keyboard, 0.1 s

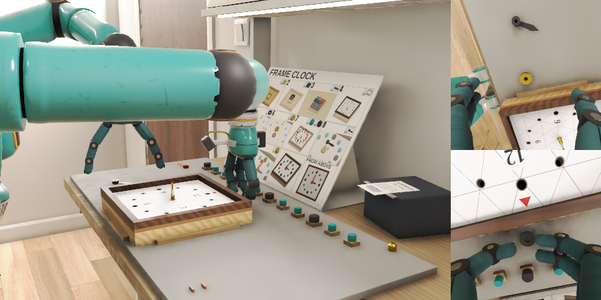R 33 309 927, 0 100 1, -30 -1 96, 23, tips 0 -21 129, 12 20 130, -12 20 130. L -216 252 985, -1 100 -1, 98 1 22, 126, tips 0 76 145, 12 -73 147, -12 -74 146. Base. Camera 337, 0 22 97, 100 1 0

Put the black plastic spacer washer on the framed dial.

R> z3
